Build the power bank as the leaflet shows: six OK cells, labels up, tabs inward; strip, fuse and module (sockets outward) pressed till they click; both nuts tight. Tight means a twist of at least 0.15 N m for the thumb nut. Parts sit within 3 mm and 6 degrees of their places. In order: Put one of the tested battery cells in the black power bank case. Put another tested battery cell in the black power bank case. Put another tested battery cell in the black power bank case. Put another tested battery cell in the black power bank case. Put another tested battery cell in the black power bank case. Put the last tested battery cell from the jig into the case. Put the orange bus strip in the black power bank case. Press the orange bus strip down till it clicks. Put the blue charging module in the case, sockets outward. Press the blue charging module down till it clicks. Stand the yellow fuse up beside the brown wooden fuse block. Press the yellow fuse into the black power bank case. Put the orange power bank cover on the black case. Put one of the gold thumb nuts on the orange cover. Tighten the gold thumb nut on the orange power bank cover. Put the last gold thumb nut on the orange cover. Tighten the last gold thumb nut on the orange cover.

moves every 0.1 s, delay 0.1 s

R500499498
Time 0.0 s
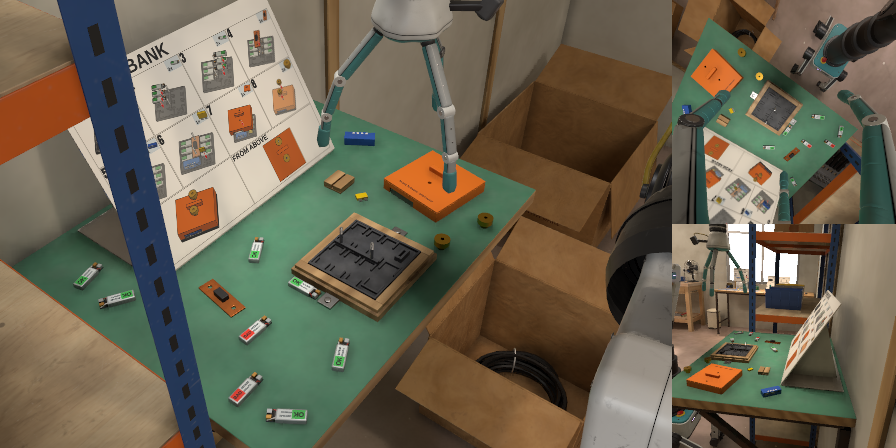C541 R521620424500600500447500415175t500404700i583548700m417548700e609530431

R501499499
R501498500
R503497504500500502500
R505495507500500503500
R508494512500500504500
R510493516499501505500e525511506
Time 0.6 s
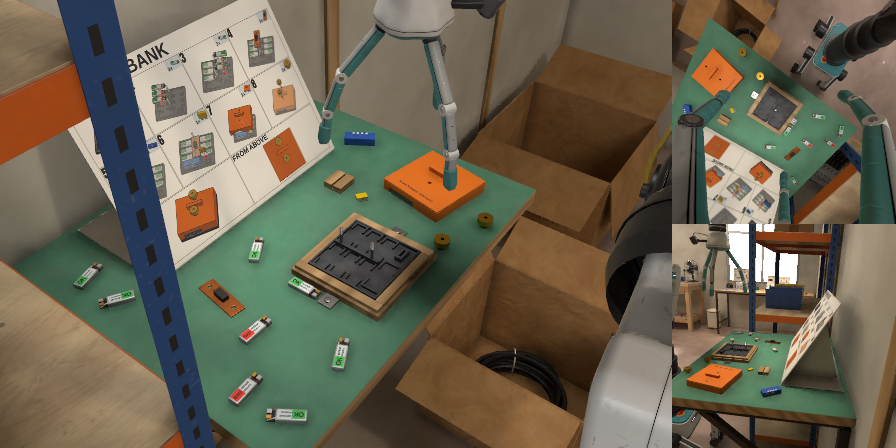C541 R521619425499600500447499415175t500404700i583548700m417548700e611531432

R512492520499501507500e530514507
R514492522499500508500e536518508
R516493524499500509500e540523511
R518494526498499510500e542529513
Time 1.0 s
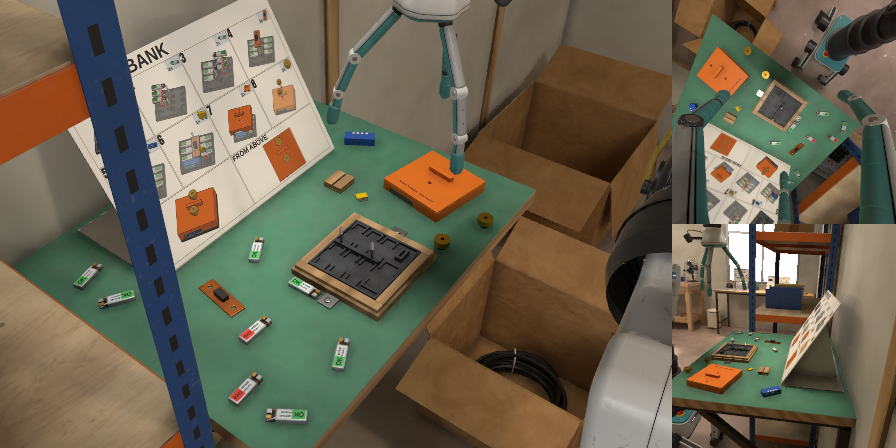C541 R524617431492600498446494416175t500404700i583548700m417548700e620535434

R519496527498498511500e544534514
R519499527497497512500e545540515
R519502526497496513500e544545516
R517506524497495513500
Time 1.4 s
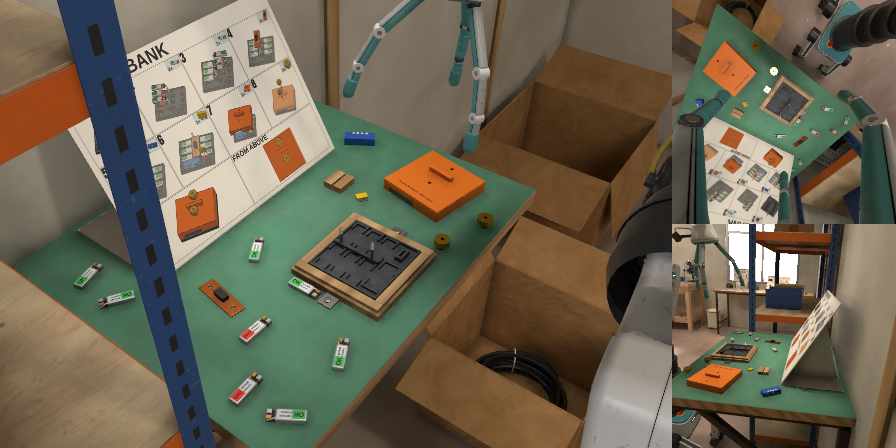C541 R529616439482598496448487415175t500404700i583548700m417548700e633544437

R514509521497493514500
R509513517497491514500
R504517513497489514500
R497520508497487514500
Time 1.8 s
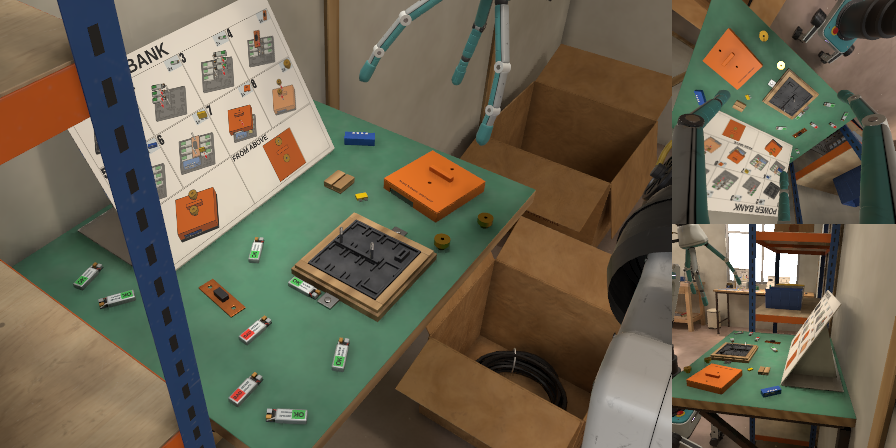C541 R533618447466593489458475413175t500404700i583548700m417548700e646561443

R490522502498485515500e510571527
R483522495499482515500e500572529
R475522489500479515500e489574532
R468521481501477514500e479568532
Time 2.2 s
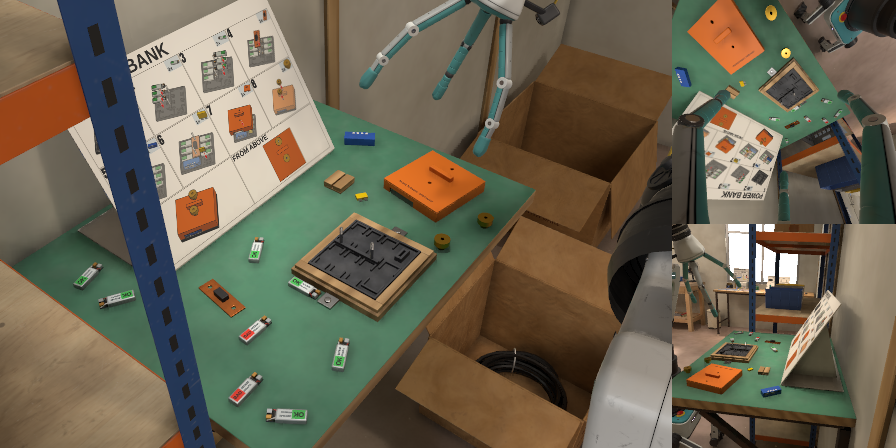C541 R531625449453586480477467409175t500404700i583548700m417548700e651583452

R461519474503475514500e468561532
R456516467505473514500
R453512460507472514500e452545529
R452509454508470513500e444536527
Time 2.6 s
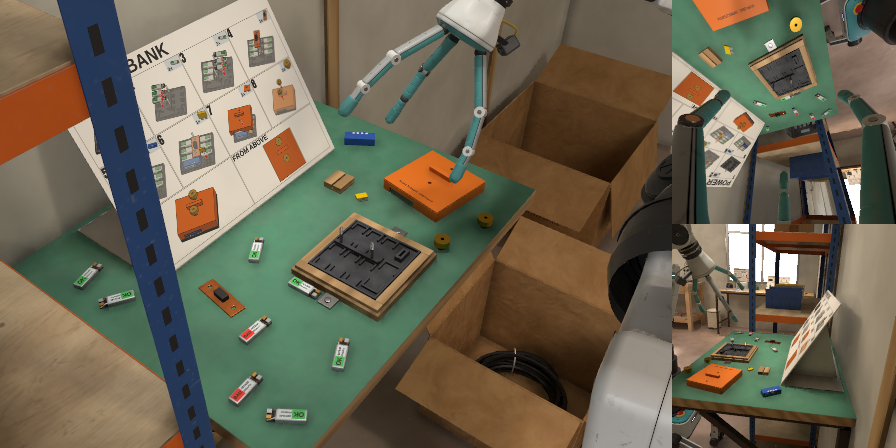C541 R521630443447580470502466406175t500404700i583548700m417548700e641604462

R454506448510469512500e440525524
R457504444511469509500e436514522
R463503442513468507500e434504518
R471503442514468504500e433495514
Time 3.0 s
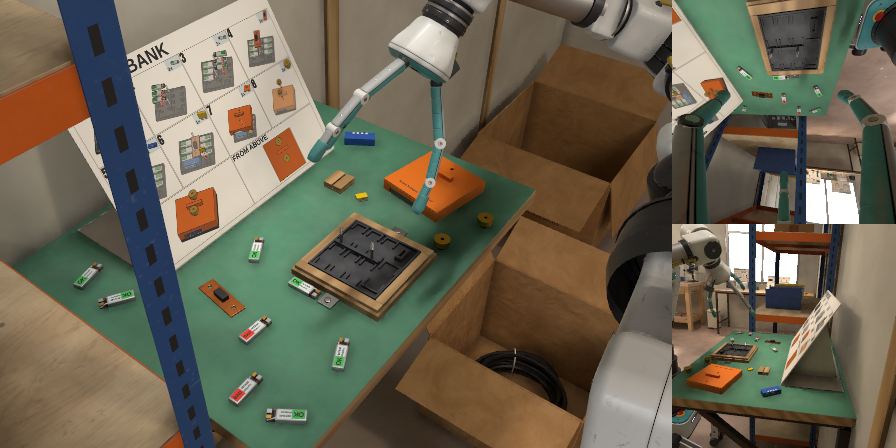C541 R505634427449575459541479411175t500404700i583548700m417548700e621615471

R479505444515469502500e433488509
R487506447516470499500e437481506
R493507453518471497500e439475502
R498506459519473495500e443470499
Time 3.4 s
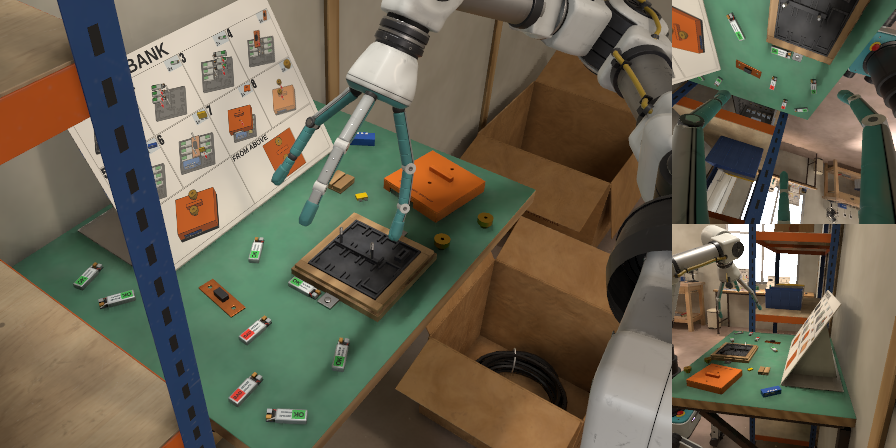C541 R498636409462581455569493428175t500404700i583548700m417548700e599612475

R502506465519475494500e447467495
R505506472519477493500e453464492
R507506478520479492500e457463490
R507505484520481493500e462464488
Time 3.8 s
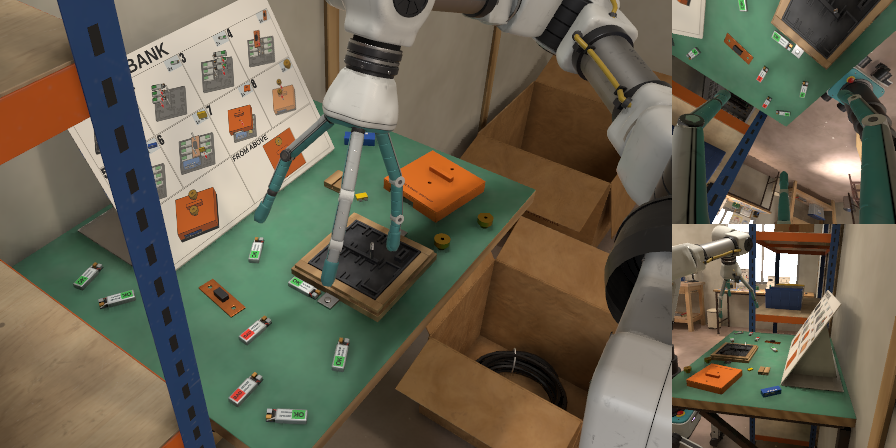C541 R498639398479591464587501450175t500404700i583548700m417548700e580602474

R507504488519483493500e467465487
R506503493518485494500e472466486
R507502496516488494500
R506501498514490495500
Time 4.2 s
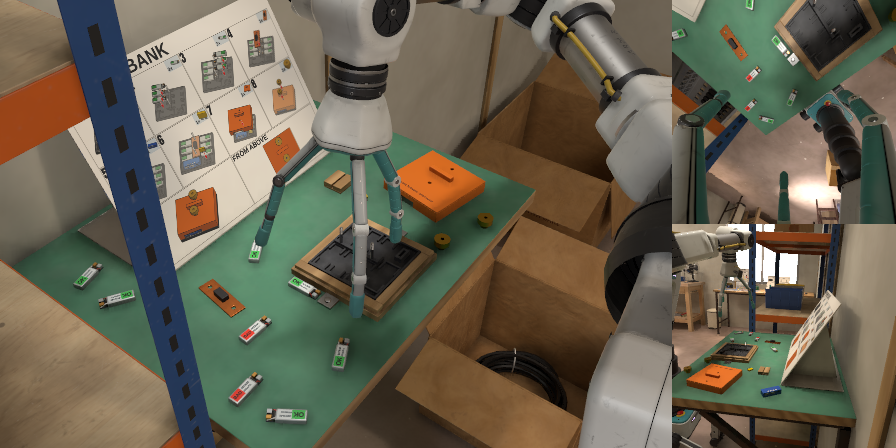C541 R501641395491598481595502469175t500404700i583548700m417548700e568590470

R505500499512492495500e486477489
R504499499511493496500e489478490
R503498500509495497500e493480491
R503499499506496498500
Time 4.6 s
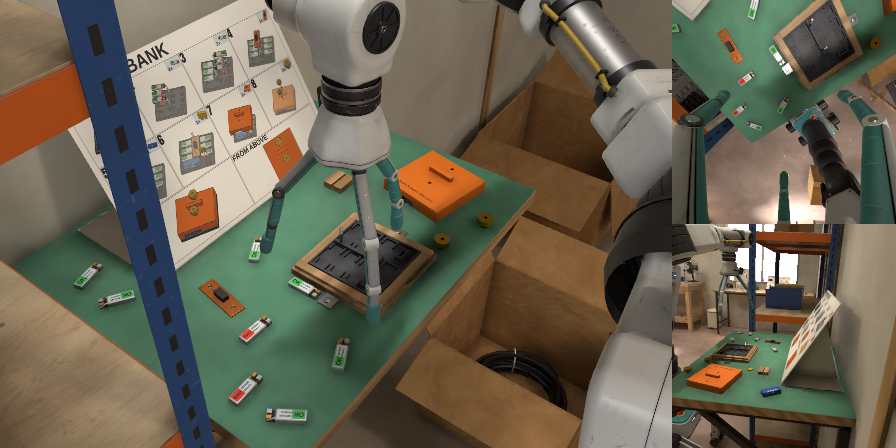C541 R503642396498600495598501479175t500404700i583548700m417548700e562582466

hold
hold
hold
hold
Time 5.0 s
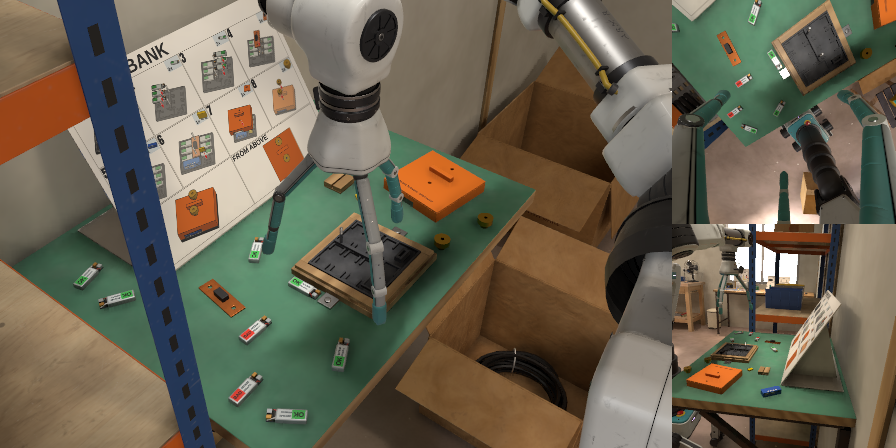C541 R504642396500600500598500482175t500404700i583548700m417548700e560579464

hold
hold
R500498498
R501498497
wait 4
Rt500506500i495497500m505497500
Rt500512500i490494500m510494500
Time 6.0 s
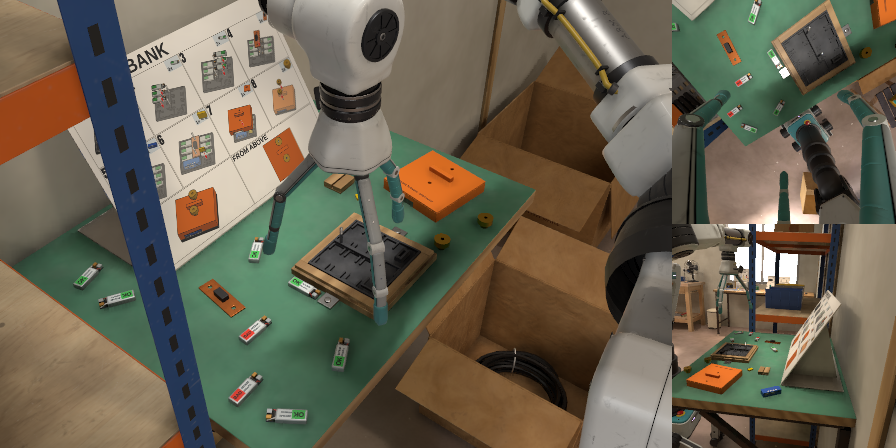C541 R504642396500600500598500482175t500404700i583548700m417548700e560579464

Rt500512500i490494500m510494500
Rt500511500i491495500m509495500
Rt500511500i490495500m510495500
Rt500511500i491495500m509495500
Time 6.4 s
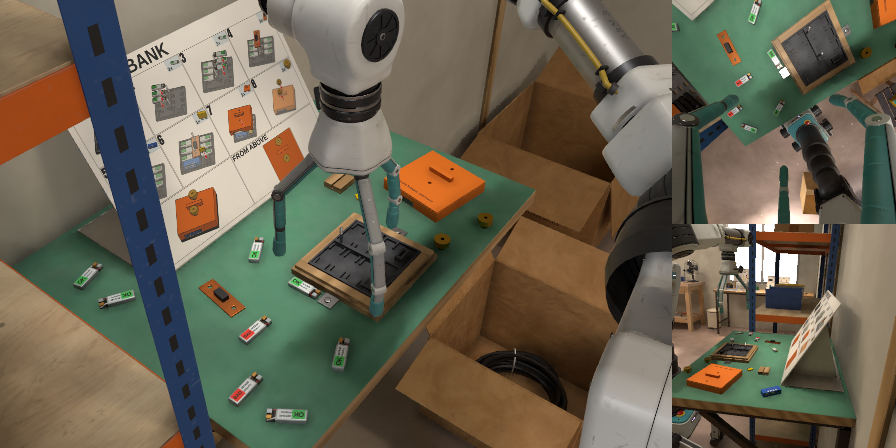C541 R504642396500600500598500482151t500419700i571541700m429541700e560579464

Rt500511500i491494500m509495500
Rt500511500i491494500m509494500
Rt500511500i490494500m509494500
Rt500511500i490495500m510494500
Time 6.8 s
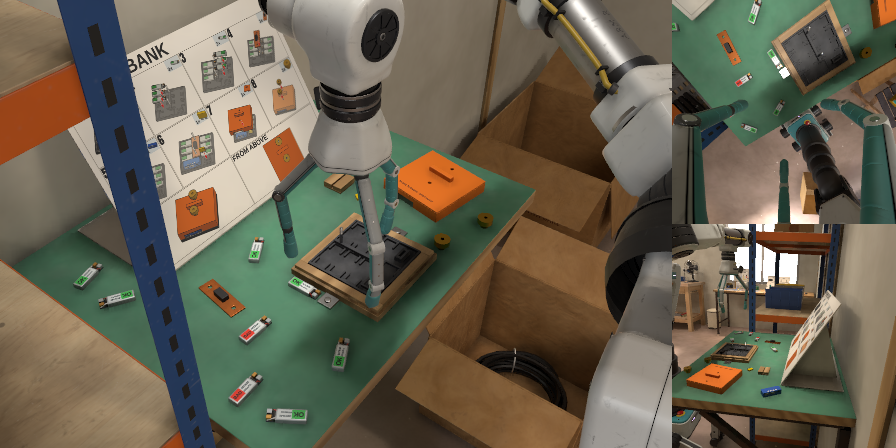C541 R504642396500600500598500482121t500434700i558533700m441534700e560579464

Rt500511500i490495500m510495500
Rt500511500i490494500m510495500
Rt500512500i490494500m510494500
Rt500512500i490494500m510494500
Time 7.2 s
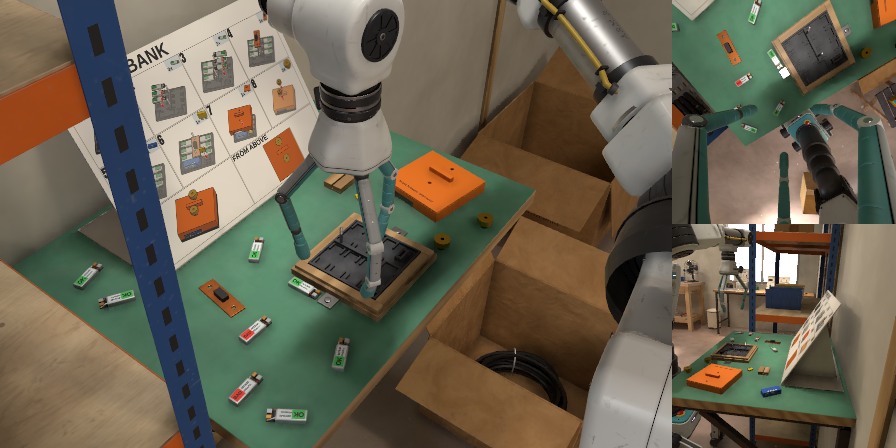C541 R504642396500600500598500482092t500449700i545526700m454527700e560579464

Rt500512500i490494500m510494500
Rt500512500i489494500m511494500
Rt500511500i489494500m511494500
Rt500506500i495497500m505497500
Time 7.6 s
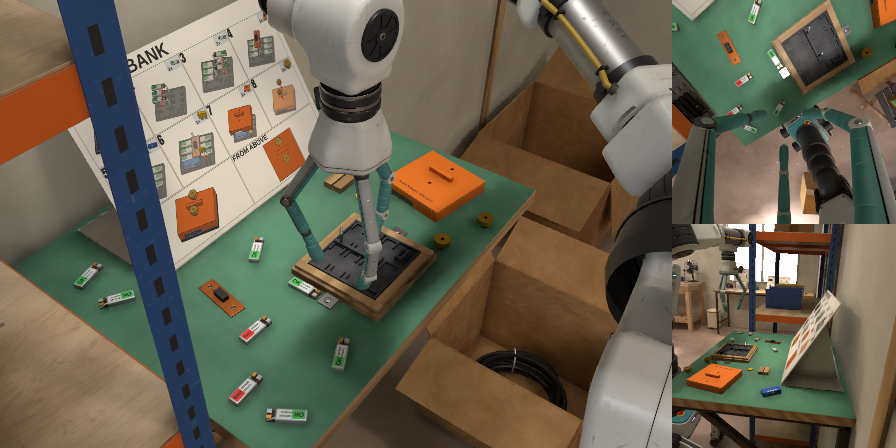C541 R504642396500600500598500482060t500465700i532519700m467519700e560579464

Rt500503500i495497500m505497500
Rt500504499i495497499m505497499
Rt500510498i489494497m511493497
R500500498t500499500i499500500m501499500
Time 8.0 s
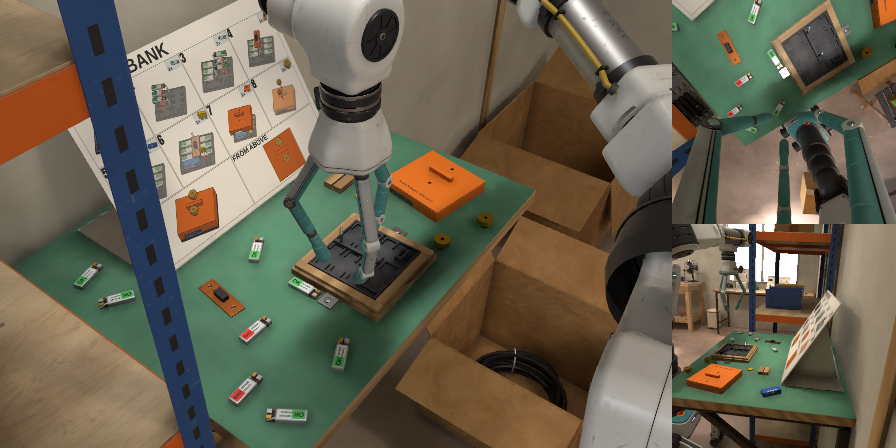C541 R504642396500600500598500482043t500473700i524514700m476514700e560579464

R500501498t500496501i503502501
R500502498
R500503498m498501500
R501504498
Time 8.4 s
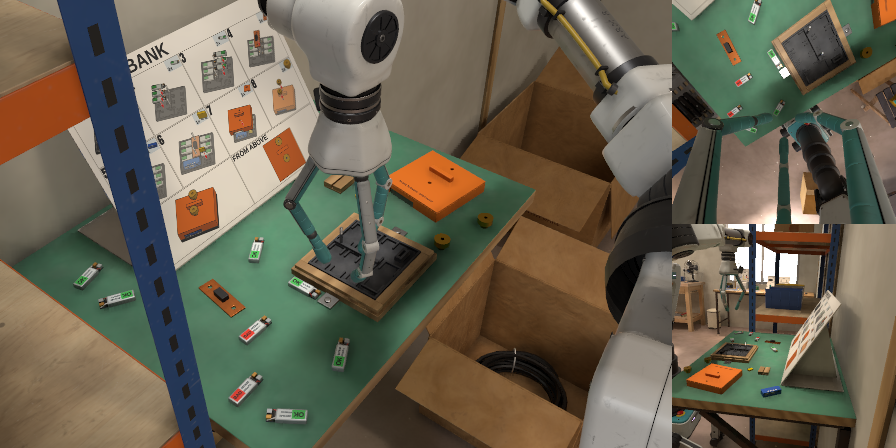C541 R504642396500600500598500482040t500473700i523513699m477513699e560579464

R501504498
R501505498
R500505497
R499506497
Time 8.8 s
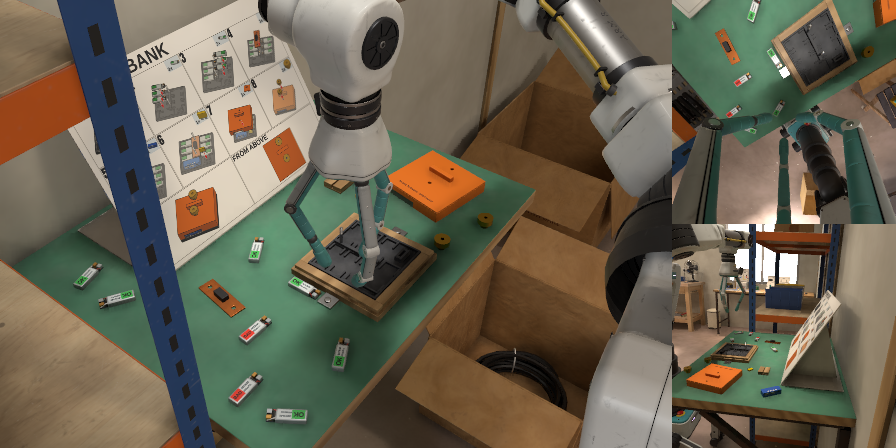C541 R504644396500600500598500482042t500473700i523514699m476513699e560580464

R499507497
R499508497
R500509498
R500510498
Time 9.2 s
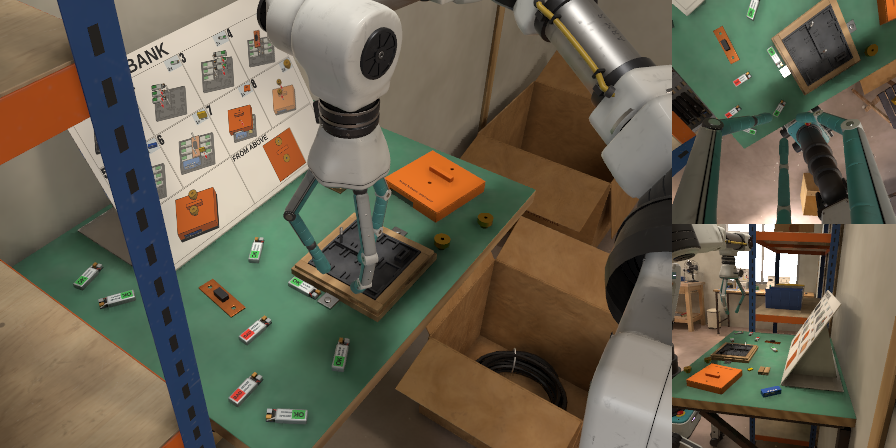C541 R504646395500600500598500482042t500473700i523514699m476513699e559581464

R501510497
R500511497
R500511496
R499511497
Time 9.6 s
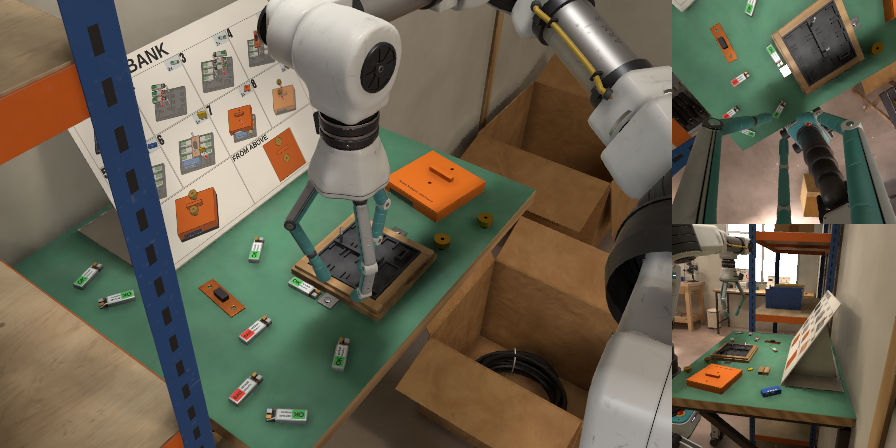C541 R504649395500600500598500482042t500473700i523514699m476513699e559582465

R499511497
R499511497
R499512497e499504501
R499512496
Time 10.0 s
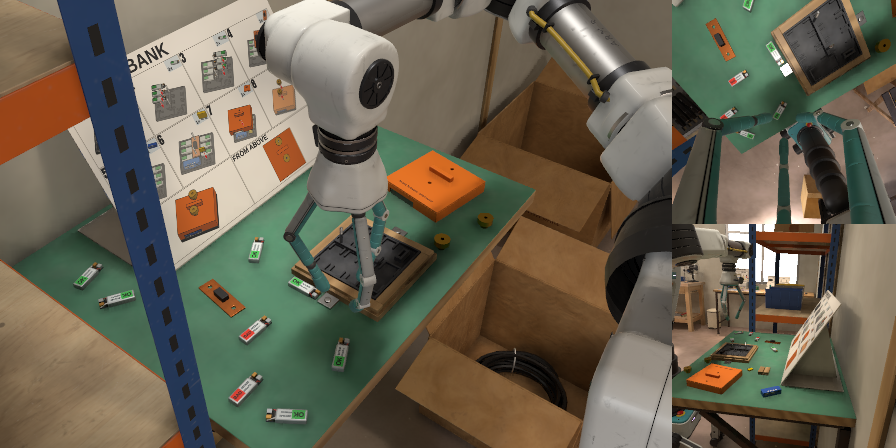C541 R504653394500600500598500482042t500473700i523514699m476513699e557584465

R499512496
R500512496
R500512497
R501512496
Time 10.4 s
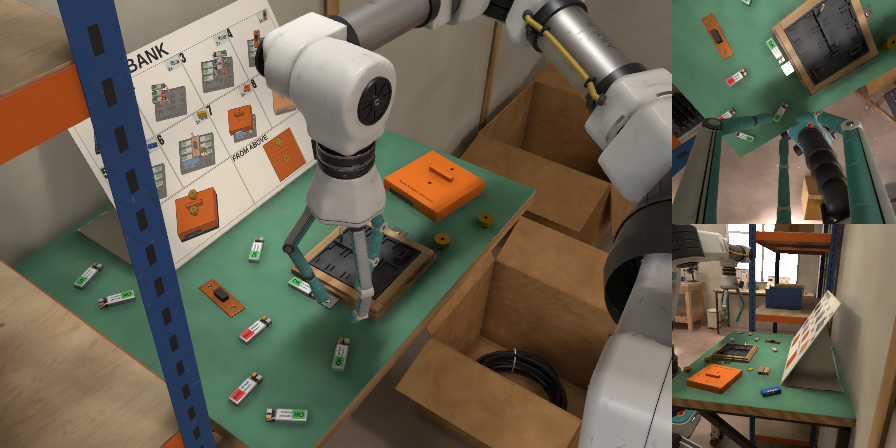C541 R503657394500600500598500482042t500473700i523514699m476513699e556585465

R501512497
R500512497
R500511497
R500511497
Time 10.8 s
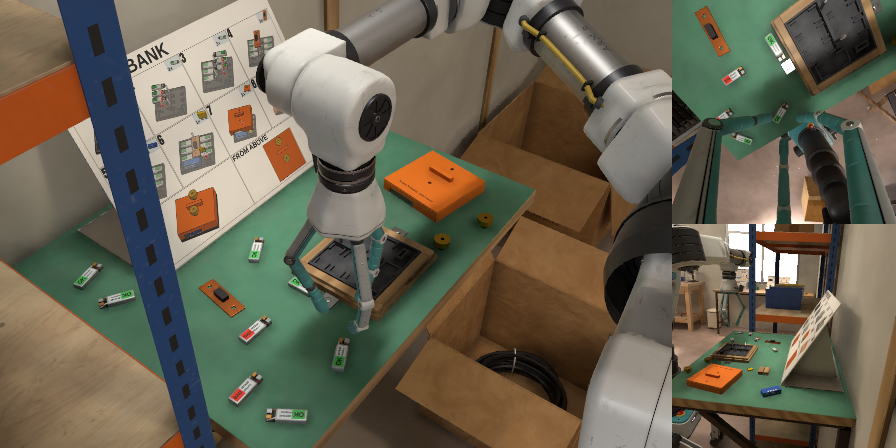C541 R503661393500600500598500482042t500473700i523514699m476513699e556587465

R500511496
R500511496
R500510496
R500509497
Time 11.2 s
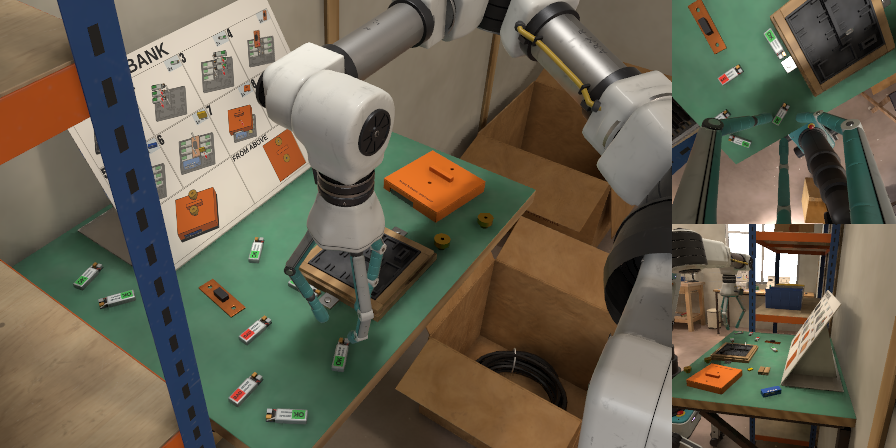C541 R503665393500600500598500482042t500473700i523514699m476513699e554589465

R500509497
R499509498
R499508498
R500507498
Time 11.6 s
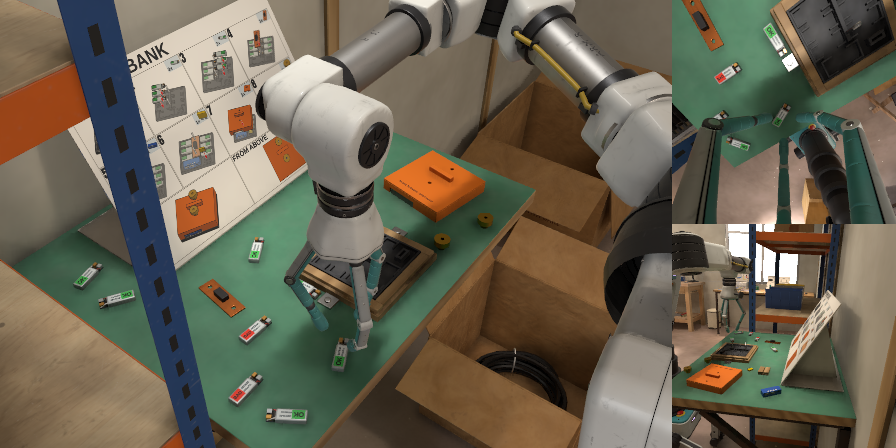C541 R503669392500600500598500482042t500473700i523514699m476513699e553591465

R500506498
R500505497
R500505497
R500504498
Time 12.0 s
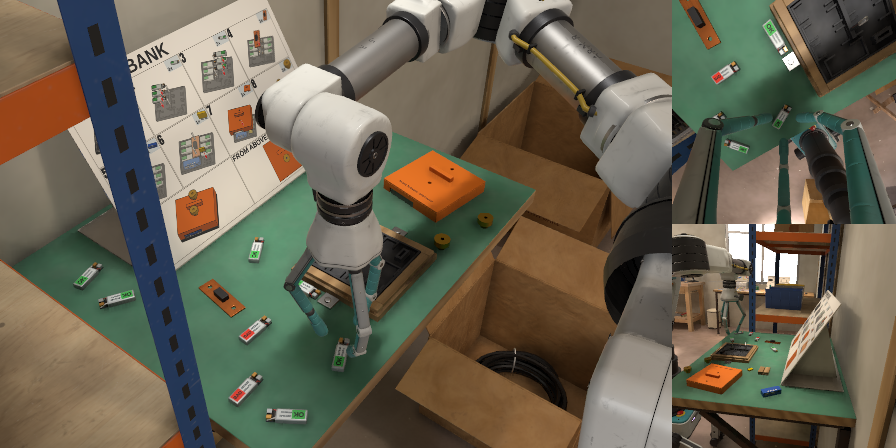C541 R503671392500600500598500482042t500473700i523514699m476513699e553592465

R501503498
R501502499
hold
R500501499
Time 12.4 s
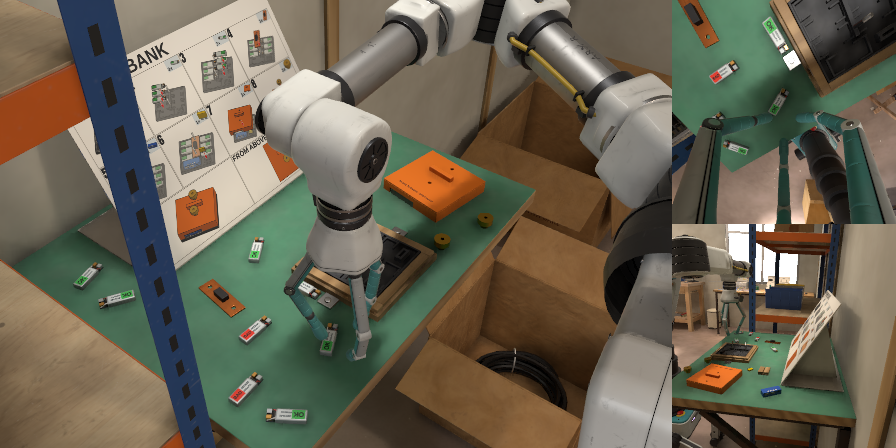C541 R503672392500600500598500482042t500473700i523514699m476513699e552593465

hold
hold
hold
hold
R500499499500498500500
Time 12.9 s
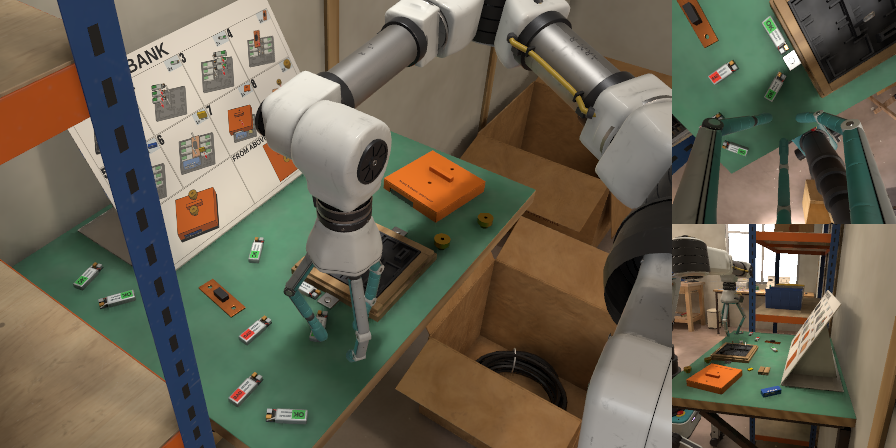C541 R503673392500600500598500482042t500473700i523514699m476513699e552593465

R500499499500496500500
R499500500500491500500
R498500501501487500500e502500501
R497501502501482500500
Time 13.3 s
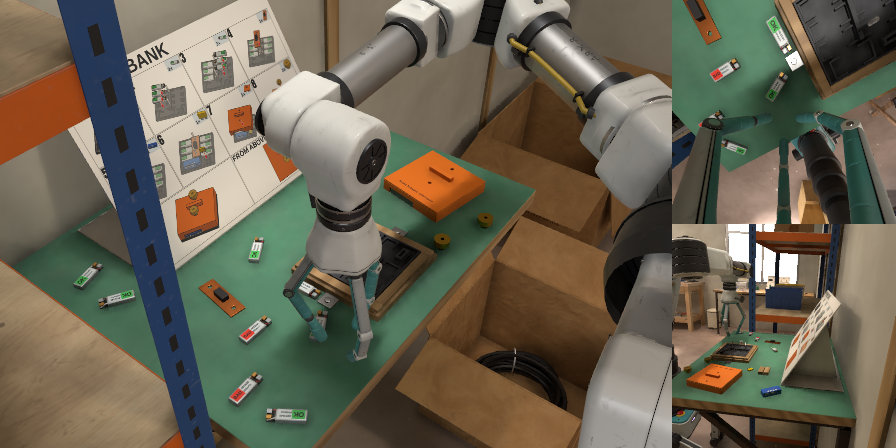C541 R503673392500600499599500488042t500473700i523514699m476513699e553593465

R496501503500479500500
R495501503500476500500
R495500504500476500500
R495500504500475500500
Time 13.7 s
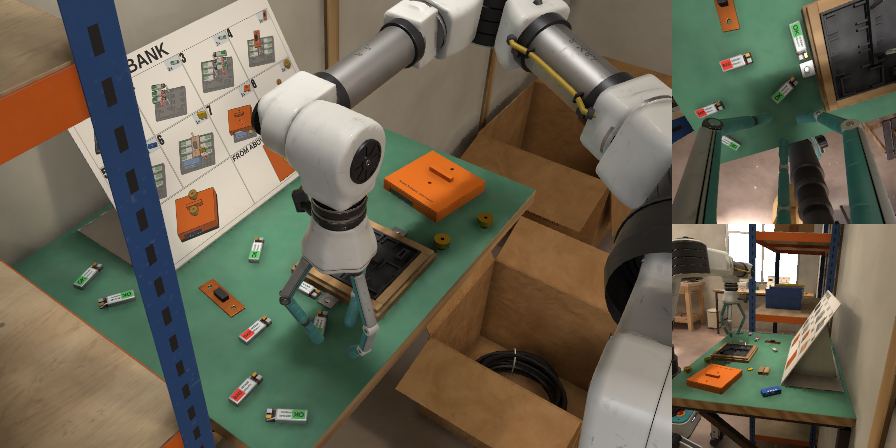C541 R501674393500600500599500511042t500473700i523514699m476513699e553594465

R495500503500475500500
R495500503500475500500
R495500503500475500500
R495500503500475501500e503501501
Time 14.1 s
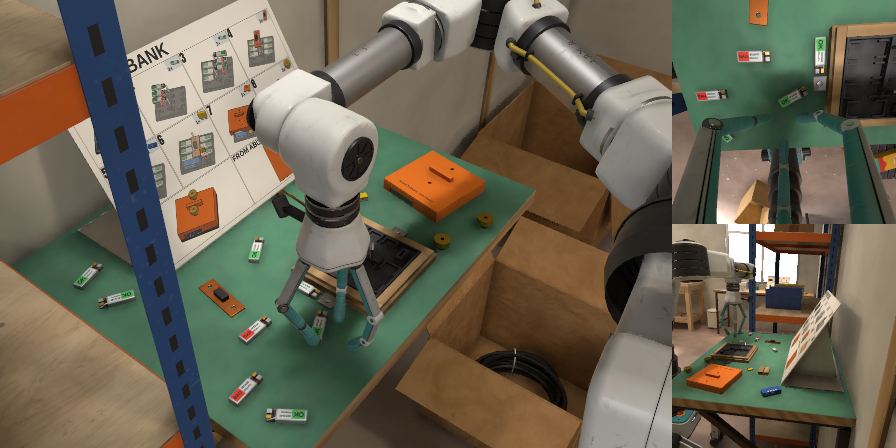C541 R500674395501600500593500537042t500473700i523514699m476513699e553595465

R496500503500475501500
R496500503500475501500
R496500503500475500500
R495500503500476500500
